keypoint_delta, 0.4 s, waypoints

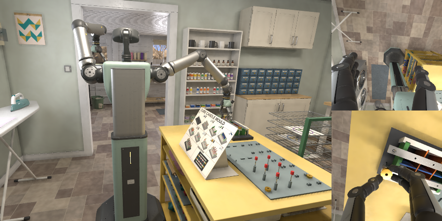R 510 474 1601, 0 100 -1, 60 -1 -80, 16, tips 0 -17 145, 23 15 146, 0 16 146, -23 85 143. L -594 71 1767, 0 100 0, 97 0 24, 126, tips 0 76 145, 23 -74 147, 0 -74 147, -23 -74 147. Base. Camera 1432, 1 26 96, 100 -3 0

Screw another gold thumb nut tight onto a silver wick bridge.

R500509500510500488492500513t500506499i500497499m500494498r500500500 L500500500 B500500500
